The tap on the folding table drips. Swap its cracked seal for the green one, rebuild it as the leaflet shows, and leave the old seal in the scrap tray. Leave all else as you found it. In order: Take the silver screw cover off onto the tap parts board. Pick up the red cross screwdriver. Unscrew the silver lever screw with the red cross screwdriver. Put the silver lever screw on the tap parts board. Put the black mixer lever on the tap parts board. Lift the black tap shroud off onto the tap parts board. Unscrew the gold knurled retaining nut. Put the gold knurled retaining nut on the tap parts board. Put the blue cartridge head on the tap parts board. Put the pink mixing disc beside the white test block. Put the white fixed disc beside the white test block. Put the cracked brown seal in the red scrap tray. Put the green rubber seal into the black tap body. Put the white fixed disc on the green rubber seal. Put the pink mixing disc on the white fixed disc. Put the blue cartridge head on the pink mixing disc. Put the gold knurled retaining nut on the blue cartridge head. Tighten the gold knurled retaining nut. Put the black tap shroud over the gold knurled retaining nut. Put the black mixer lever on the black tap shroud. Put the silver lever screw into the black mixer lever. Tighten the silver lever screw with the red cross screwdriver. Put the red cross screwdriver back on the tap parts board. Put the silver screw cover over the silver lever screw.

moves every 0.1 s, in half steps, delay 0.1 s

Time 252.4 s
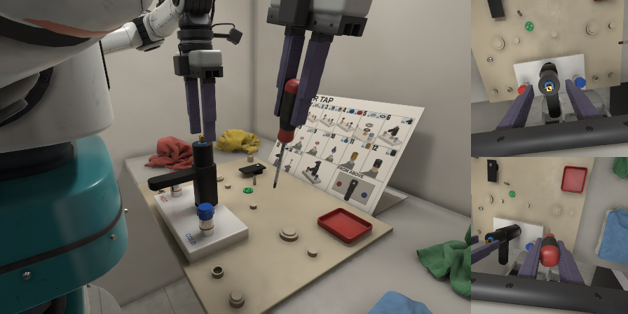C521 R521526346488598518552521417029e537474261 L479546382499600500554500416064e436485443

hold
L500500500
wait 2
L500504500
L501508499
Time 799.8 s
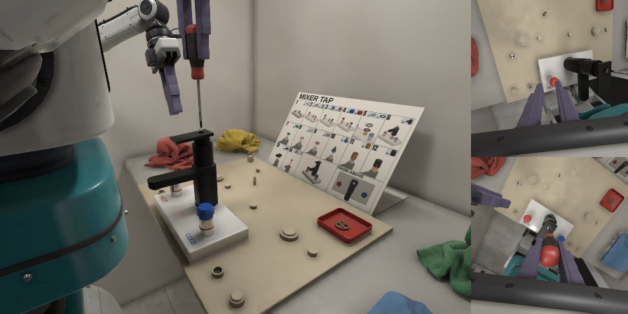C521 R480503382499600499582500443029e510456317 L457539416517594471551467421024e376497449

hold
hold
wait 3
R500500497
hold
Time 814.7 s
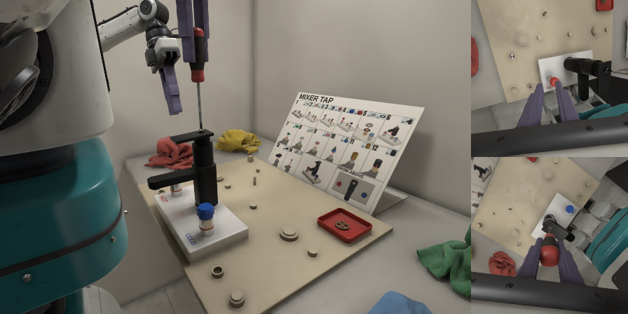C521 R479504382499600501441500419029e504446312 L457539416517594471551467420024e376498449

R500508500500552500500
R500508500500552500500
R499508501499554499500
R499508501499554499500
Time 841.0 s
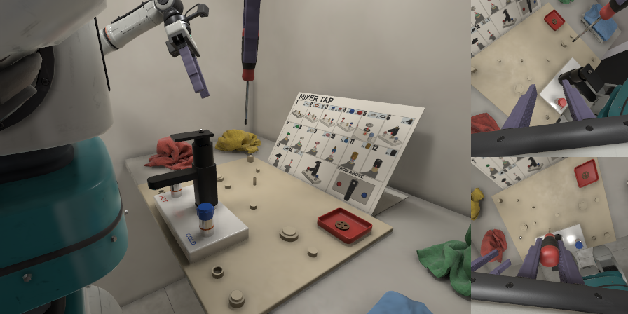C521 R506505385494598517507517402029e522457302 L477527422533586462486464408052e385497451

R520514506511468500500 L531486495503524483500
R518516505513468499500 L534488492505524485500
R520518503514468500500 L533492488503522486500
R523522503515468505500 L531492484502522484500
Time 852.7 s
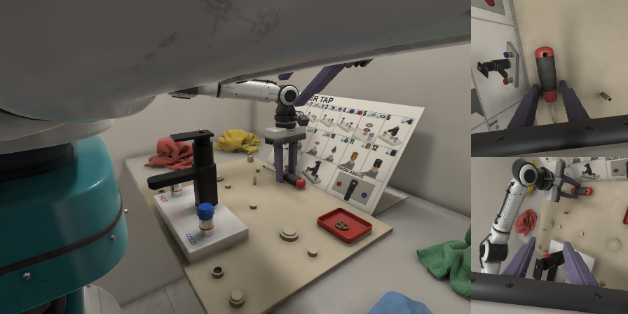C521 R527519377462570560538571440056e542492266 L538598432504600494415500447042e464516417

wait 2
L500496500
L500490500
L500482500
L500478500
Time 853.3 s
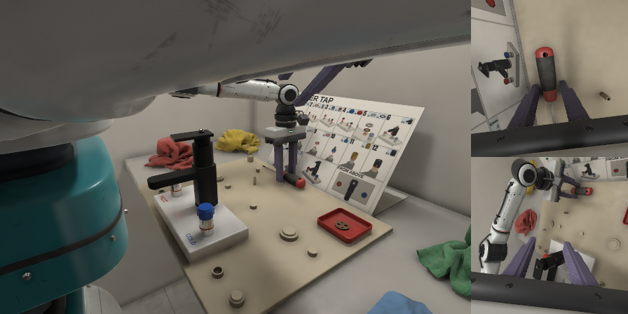C521 R527519377462570560538571440056e542492266 L538597432504600494415500447042e464515418

L500474500
L497472500
L497464500
L497458500
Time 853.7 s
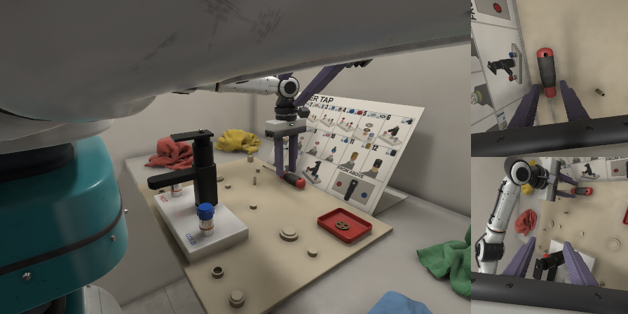C521 R527519377462570560538571440056e542492266 L538592432504600494415500447042e463513420

L484456501
L467462501
L452470502500498500500
L443480502499494501500
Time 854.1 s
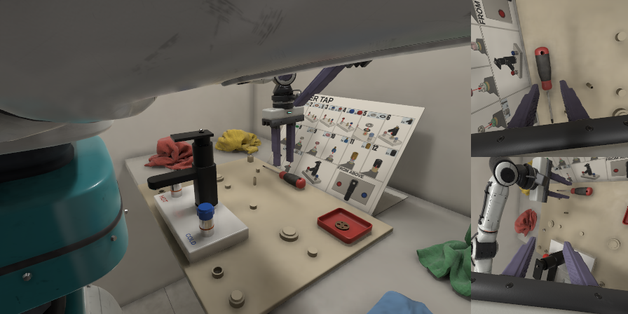C521 R527519377462570560537571440056e542492266 L534582433504600495415501447042e457509428

L442486500499488501500e442490550
L445492500499480501500
L453496503498474504500
L460500505498472504500
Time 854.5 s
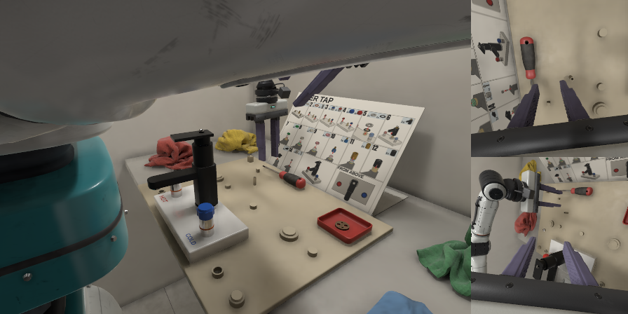C521 R527519377462570560537571440056e542493266 L522579433505600495421501439042e444508439

L463502505500470503500
L462504506500470503500
L463504505499472501500
L465502503499472501500
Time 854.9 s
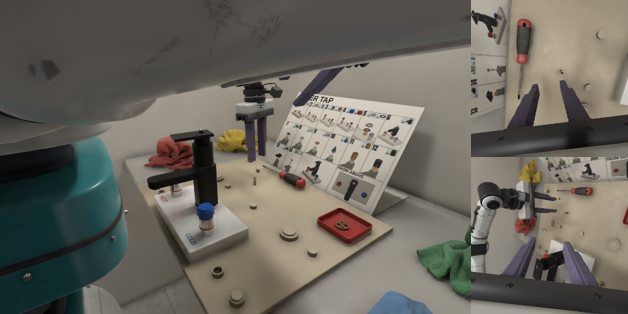C521 R527519377462570560537571440056e542493266 L513579434504600496437500423042e436508444

L465502503500470503500
L463502505500470503500
L464502506500472503500
L466502505500472503500
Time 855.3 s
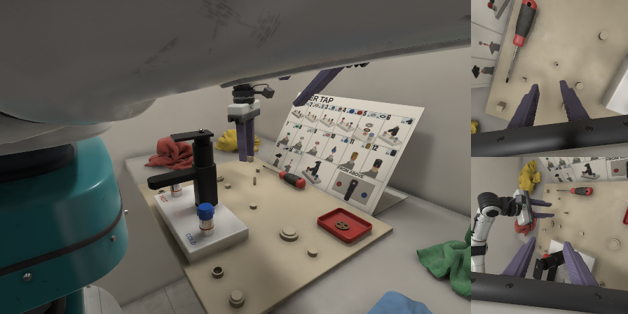C521 R527519377462570560537571440056e542493266 L505580434504600497456499410042e429509447

L467504504500472503500
L466502505500472503500e470494509
L465502503499470501500e470492509
L463500502499470501500
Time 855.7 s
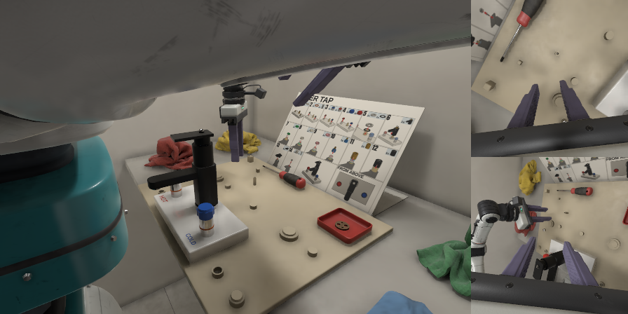C521 R527519377462570560537571440056e542492266 L497580435503600498477499403042e422508449

L463502502500472503500
L465502503500472503500
L465502503500472503500
L465502503500472503500
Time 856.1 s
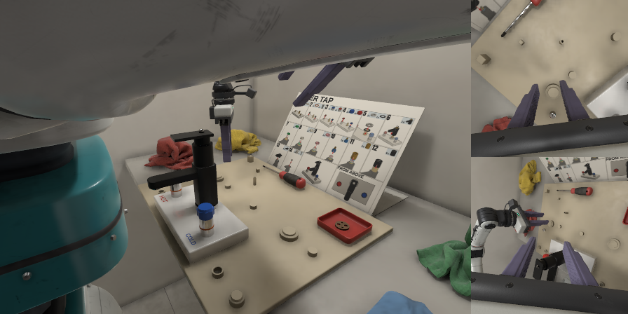C521 R527519377462570560537571440056e542492266 L489580436502600499499499400042e415508451

L463502505500470503500
L463502505501470501500
L465500503500472500500
L465500503499472501500
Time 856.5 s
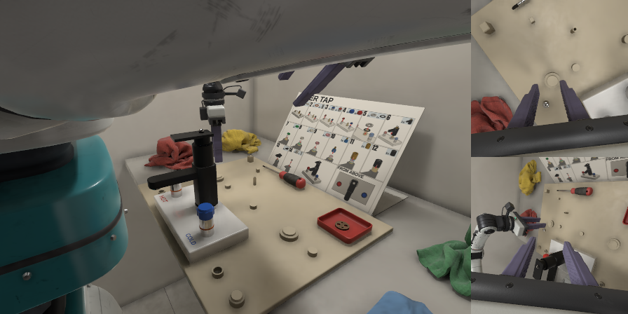C521 R527519377462570560537571440056e542492266 L481581436501600500522500402042e407508452

L465500503500472503500
L466502502500472503500
L465510503500474503500
L465518503500476503500
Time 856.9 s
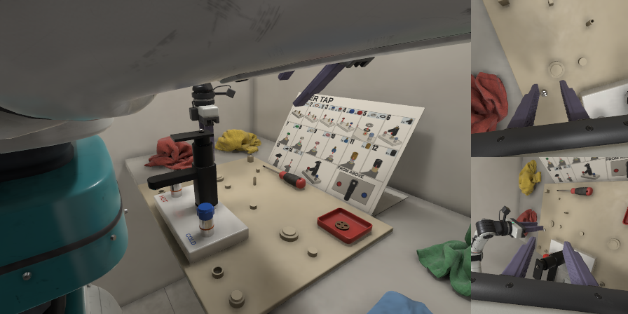C521 R527519377462570560537571440056e542492266 L473581437500600500543500410042e400507452

L469526502500484500500
L476532501500492500500
L483532500
L489530500
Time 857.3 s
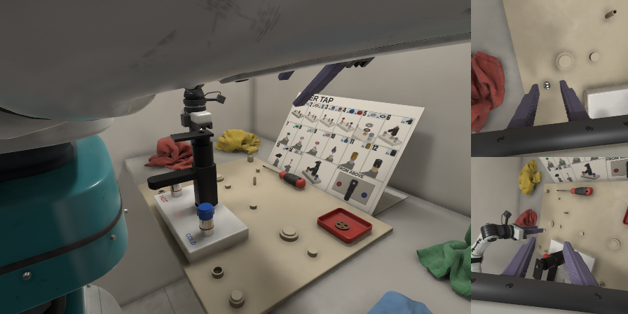C521 R527519377462570560538571440056e542492266 L467586437500600500554500416042e394509452

L492524500
L493520501
L496516501
L497510500
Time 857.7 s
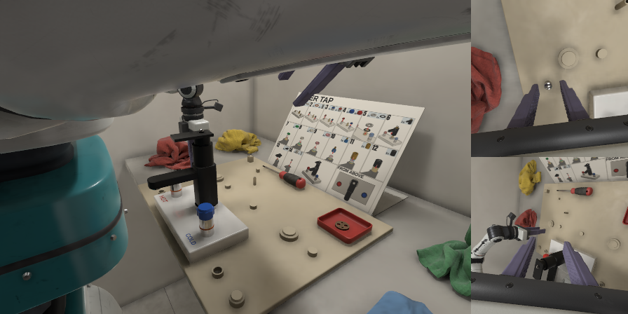C521 R527519377462570560538571440056e542492266 L464592437499600500554500416042e393510452

hold
L500502500
hold
hold
L500502500500500500488
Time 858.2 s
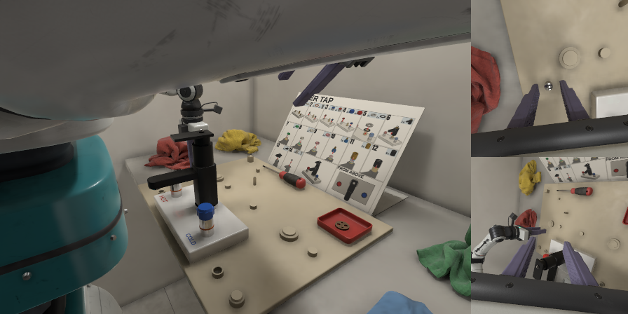C521 R527519377462570560538571440056e542492266 L464593437499600500554500416042e393510452

L500506500
L500510500
L500512500
L500512500
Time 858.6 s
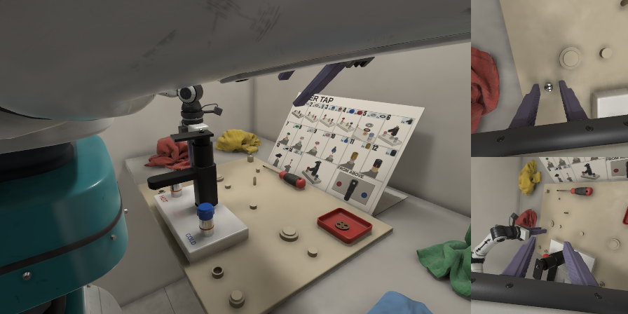C521 R527519377462570560538571440056e542492266 L464595437499600500554500416030e393511452

L501510501
L500510503
L500508503
L499504501e501494501
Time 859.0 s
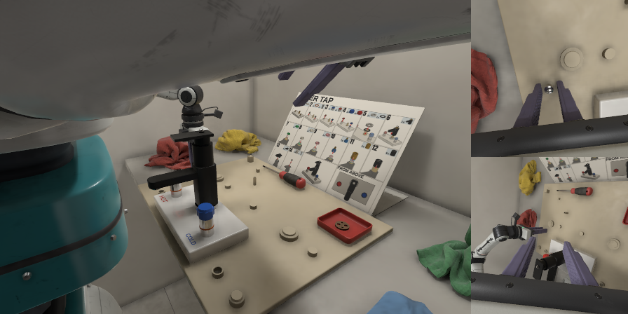C521 R527519377462570560538571440056e542492266 L464597438499600500554500416030e393512452

hold
hold
hold
L500500500500500500470
hold
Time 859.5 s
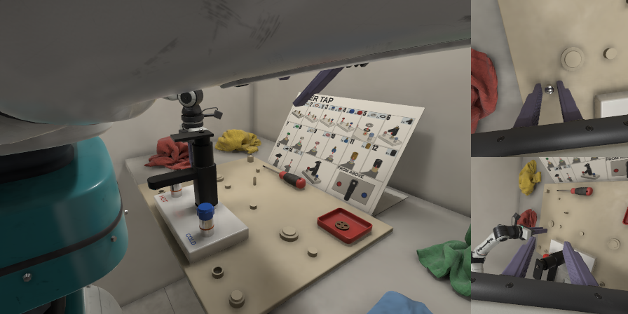C521 R527519377462570560538571440056e542493266 L464598438499600500554500416030e393511452

hold
hold
hold
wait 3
L500494500
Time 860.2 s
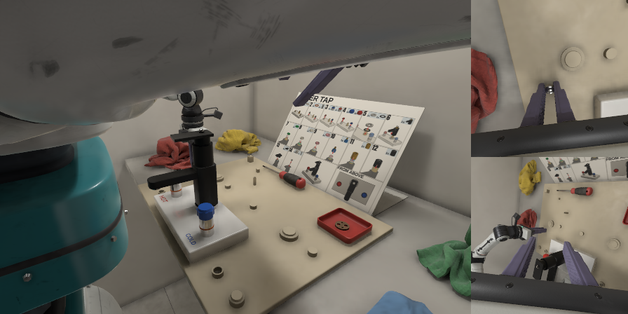C521 R527519377462570560538571440056e542493266 L464598438499600500554500416017e393511452

L500486497
L500480497
L500478500
L500470500
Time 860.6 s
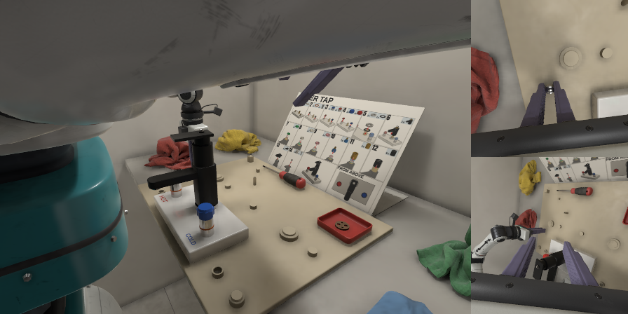C521 R527519377462570560538571440056e542493266 L464594437499600500554500416017e393510452

L501462501
L501450499
L503444494
L506440489
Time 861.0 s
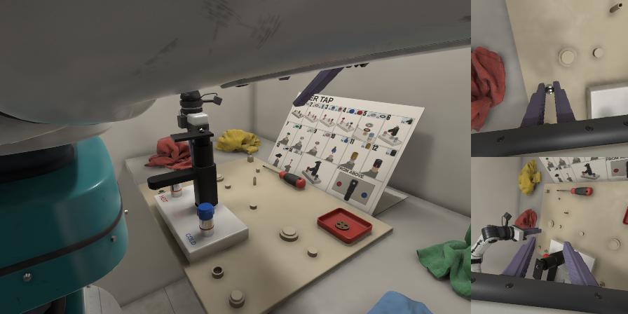C521 R527519377462570560538571440056e542493266 L464585437500600500554500416017e392508452

L507438482
L509438475
L509440472
L506442472e521478502
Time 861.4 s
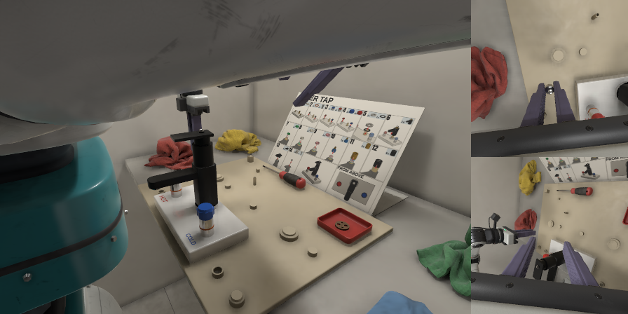C521 R527519377462570560538571440056e542493266 L466571433500600500554500416017e394505452

L505442473
L506444475
L509444478
L512444478
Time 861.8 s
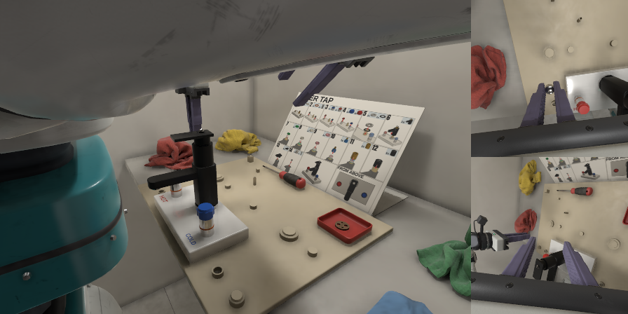C521 R527519377462570560538571440056e542492266 L468558427500600500554500416017e398500453

L513446473
L512448469
L509452463
L512456455
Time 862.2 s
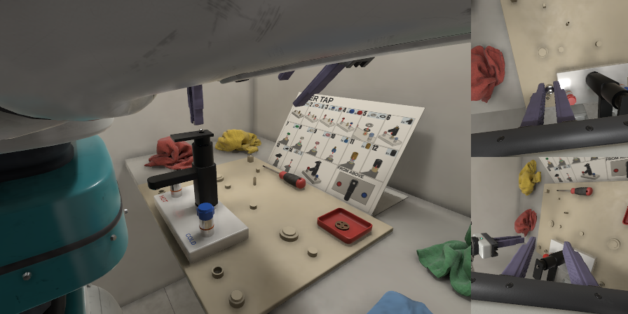C521 R527519377462570560538571440056e542492266 L470546421499600500554500416017e405496453

L515462447e543470492
L515470441e540460490
L514478439e540462487
L513482438e543472487
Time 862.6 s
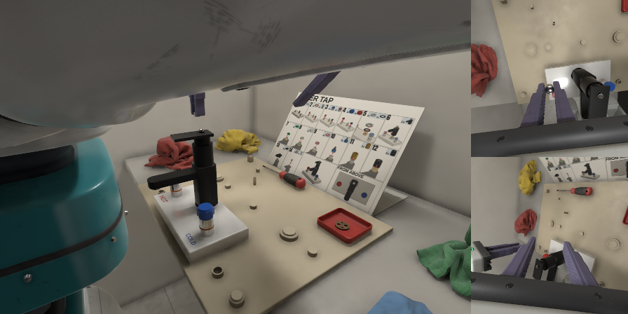C521 R527519377462570560538571440056e542493266 L473538409499600501554501416017e414490451

L514486439
L514490439
L517490440
L515490441
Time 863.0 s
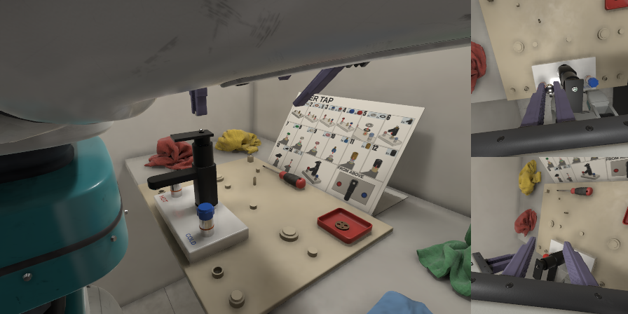C521 R527519377462570560538571440056e542493266 L476535395499600500554501416017e424484447

L513494444
L509502455
L506510466
L503518480
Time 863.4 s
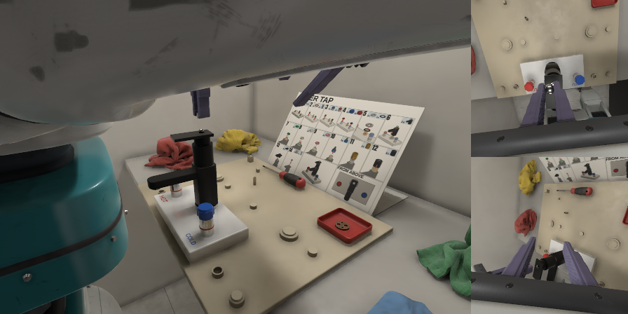C521 R527519377462570560538571440056e542493266 L479535384499600500554501416017e434482442

L502520493
L497518500
L497512503
L499506501
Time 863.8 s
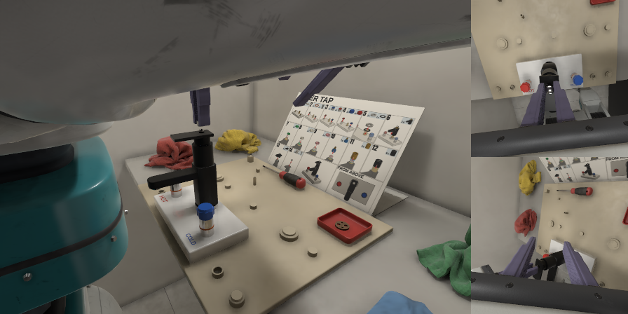C521 R527519377462570560538571440056e542493266 L479539382499600500554500416017e436483442

hold
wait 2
L501500501
L501502501
hold
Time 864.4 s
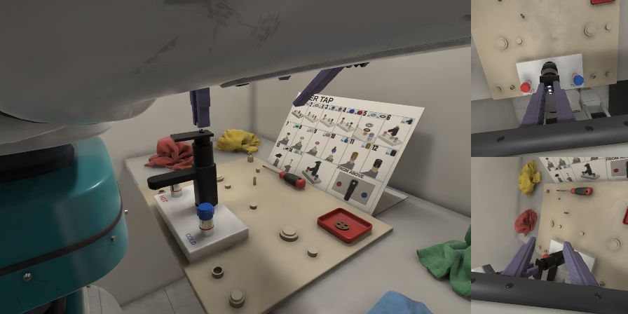C521 R527519377462570560538571440056e542493266 L479539382499600500554500416017e436484442

L501502499
hold
L500504500
L499506501
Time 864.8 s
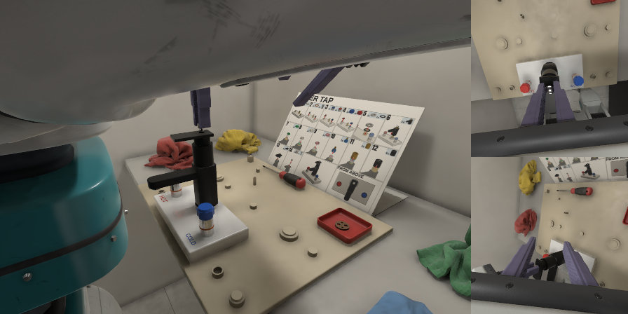C521 R527519377462570560538571440056e542493266 L479540382499600500554500416017e436484442

L499506501
L500504500
L500504500
L500506500
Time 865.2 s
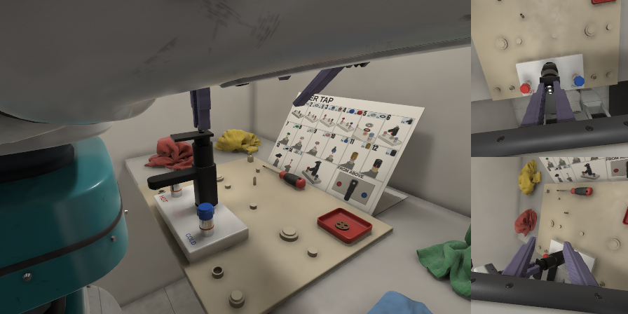C521 R527519377462570560538571440056e542493266 L479541383499600500554500416017e436484442

L501506501
L501504501
L500506500
L500508500
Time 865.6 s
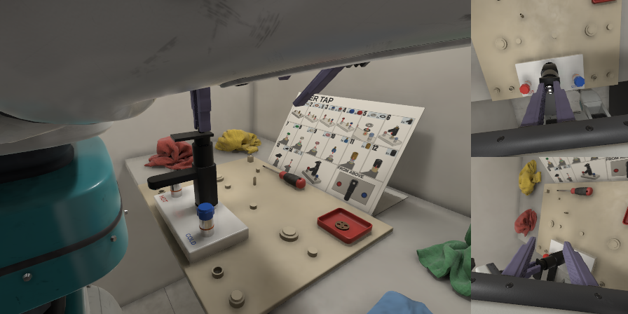C521 R527519377462570560538571440056e542493266 L479542383499600500554500416017e436485443

hold
L500500500
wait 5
L501500501
hold
L501498501
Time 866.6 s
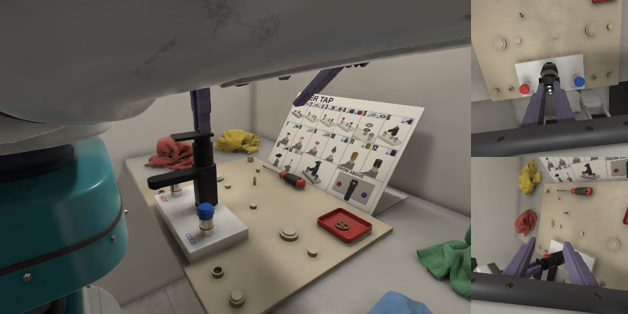C521 R527519377462570560538571440056e542493266 L479542382499600500554500416017e436485443

hold
hold
L500500500
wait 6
L501500501
hold
hold
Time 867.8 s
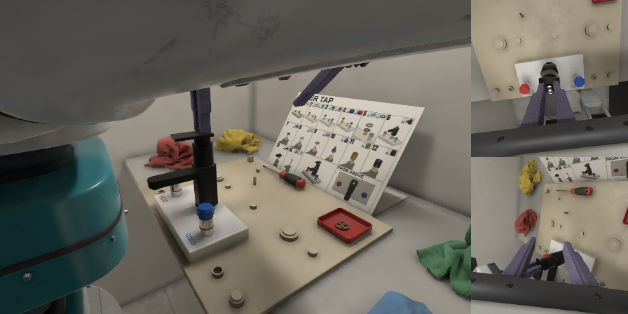C521 R527519377462570560538571440056e542493266 L479542382499600500554500416017e436485443

hold
hold
L501500501500500500533
hold
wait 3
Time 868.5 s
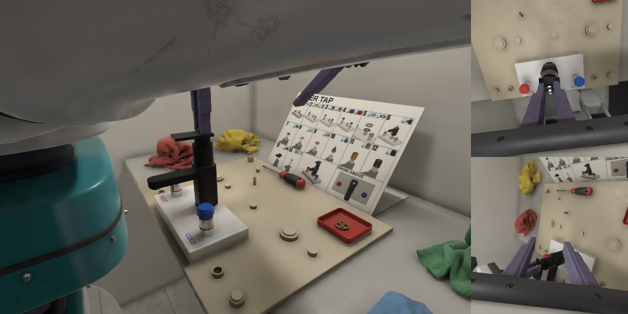C521 R527519377462570560538571440056e542493266 L479542383499600499554500416023e436486443

hold
hold
hold
L499492499500500500520
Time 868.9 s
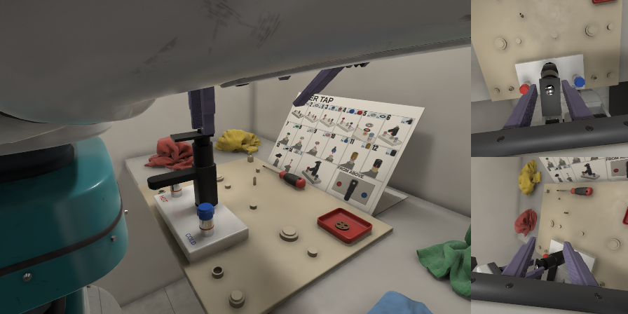C521 R527519377462570560538571440056e542493266 L479542383499600500554500416050e436485443

L500482497
L501470499
L500462503
L491458511
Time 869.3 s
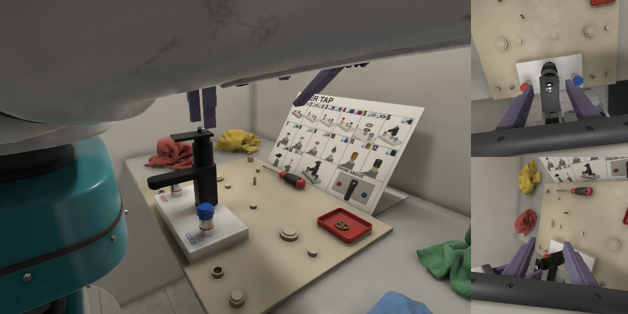C521 R527519377462570560538571440056e542493266 L479537383499600500554500416070e436484442

L480460519
L470472529e452474516
L462486536e439478520
L458490537e440494521
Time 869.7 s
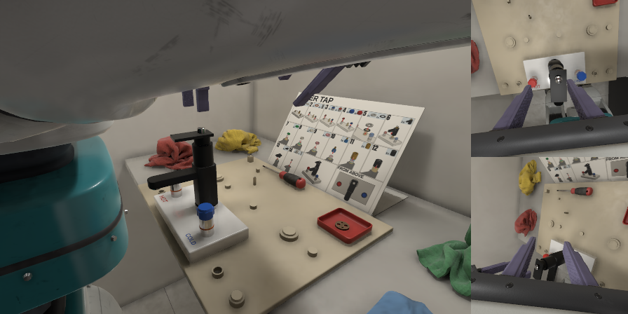C521 R527519377462570560537571441056e542492266 L474530388499600499554500416070e430479444

L460488539500500500500
L461488540
L460488539
L460486539
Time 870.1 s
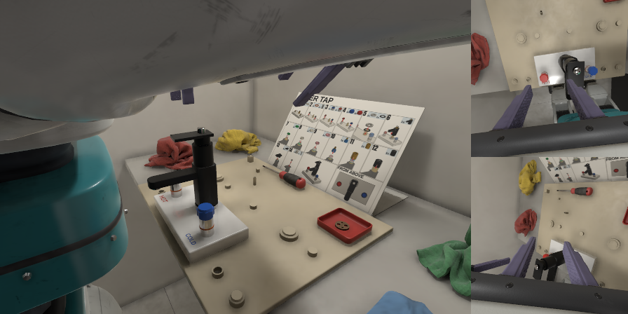C521 R527519377462570560538571440056e542492266 L465528396500600499554499416070e417479448

L461486537
L465490533
L472492529
L481494524
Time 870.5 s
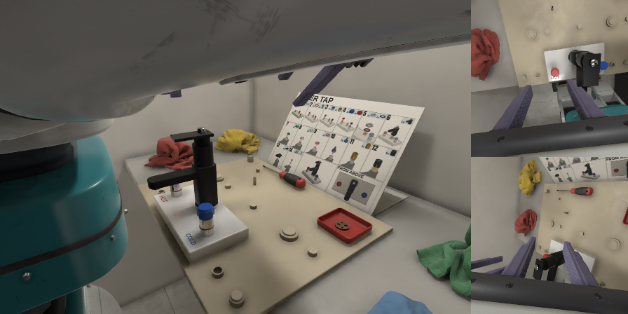C521 R527519377462570560538571440056e542492266 L457525404500600499554499416070e405482450

L487496515
L493498507
hold
hold
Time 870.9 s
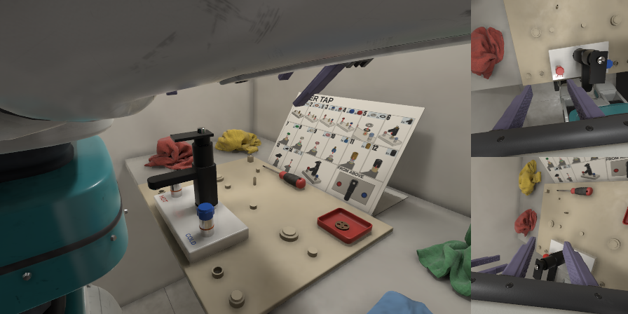C521 R527519377462570560537571440056e542492266 L455524407500600499554500416070e401483451

hold
hold
hold
hold
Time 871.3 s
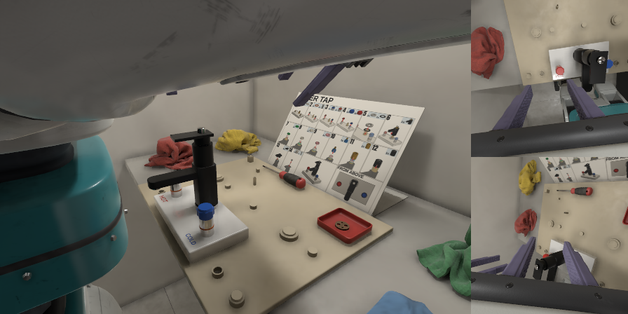C521 R527519377462570560538571440056e542492266 L455524407499600499554500416070e401483451

hold
hold
hold
hold
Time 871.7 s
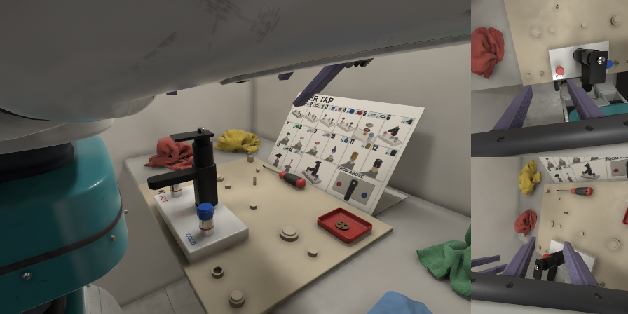C521 R527519377462570560538571440056e542492266 L455524407499600499554500416070e401483451

done
